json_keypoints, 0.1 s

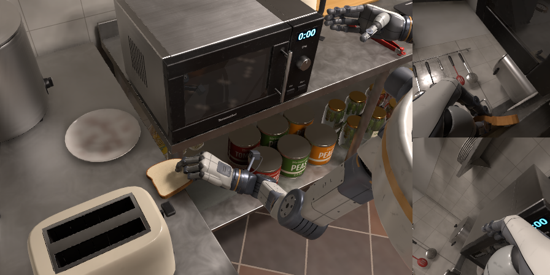R 434 -41 368, 1 100 -1, 100 -1 3, 96, tips 15 -12 123, 21 106 124, 4 106 125, -13 107 122, -28 104 102. L 481 385 34, 58 71 -41, -23 -34 -91, 0, tips 14 -37 125, 24 -50 126, 7 -51 126, -10 -40 63, -21 -39 57. Camera -160 664 872, 61 -34 -72, -48 -88 1
{"right": {"points": [432.8, -161.1, 369.2, 375.9, -40.6, 367.0, 491.9, -41.6, 370.0], "thumb": [14.9, -11.9, 123.1], "index": [21.1, 105.6, 124.2], "middle": [3.9, 106.2, 125.3], "ring": [-12.6, 106.7, 121.6], "little": [-28.2, 104.3, 102.2]}, "left": {"points": [411.4, 300.6, 83.5, 478.3, 381.7, 24.8, 482.9, 388.6, 43.0], "thumb": [14.3, -37.1, 125.1], "index": [23.8, -50.0, 125.6], "middle": [6.7, -51.4, 125.7], "ring": [-9.7, -40.0, 63.1], "little": [-21.4, -39.1, 56.7]}}

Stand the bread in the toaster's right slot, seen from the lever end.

{"right": {"points": [432.7, -161.1, 369.2, 375.8, -40.5, 367.0, 491.8, -41.6, 370.1]}, "left": {"points": [415.8, 302.9, 114.3, 479.1, 387.0, 55.9, 482.2, 394.9, 74.0], "thumb": [15.5, -45.2, 122.6], "index": [23.4, -46.7, 124.5], "middle": [6.4, -48.6, 124.2], "ring": [-9.7, -41.0, 61.1], "little": [-20.6, -40.1, 55.4]}}
